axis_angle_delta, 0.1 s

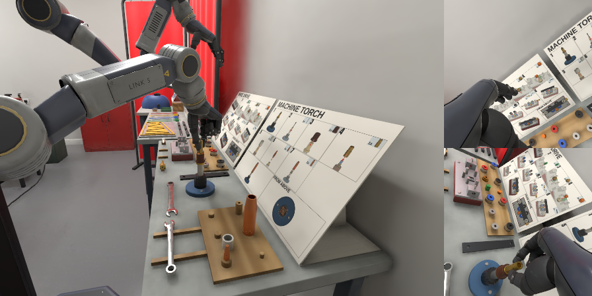R 511 -37 148, 0 0 -100, 62 78 0, 2, tips 15 35 124, 16 59 125, 7 44 71, -10 41 63, -21 40 56. L 560 206 381, 0 0 -100, -100 0 0, 96, tips 15 12 123, 21 -106 124, 4 -106 125, -13 -107 122, -28 -104 102. Base. Camera 432 -605 328, 23 92 -32, 97 -23 4

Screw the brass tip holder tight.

right position: 0.0 0.0 0.0; gripper: 0.9; thumb: 0.1 -0.5 0.0; index: 0.0 0.5 0.0; middle: 0.0 0.0 0.0; little: 0.0 0.0 0.0
left position: 0.0 0.0 0.0; rotation: 0.09 -1.00 0.01 0.1
base: 0.0 0.0 0.0
